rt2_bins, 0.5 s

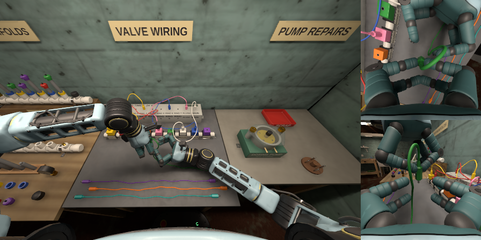R 387 110 126, 21 97 13, 98 -21 0, 37, tips 19 -27 111, 19 27 111, -19 27 111, -19 -27 111. L 382 135 138, 11 -14 -98, -94 -33 -6, 6, tips 19 11 107, 19 -11 108, -19 -4 106, -19 5 106. Base. Head 0 49. Camera 131 1 590, 66 0 -75, 0 -100 0

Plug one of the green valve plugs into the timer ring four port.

0 123 75 147 91 132 131 170 128 128 128 128 128 128 128 128 128 128 128 128 167 137 154 121 126 175 255 128 128 128 128 128 128 128 128 128 128 128 128 128 128 128 128 128
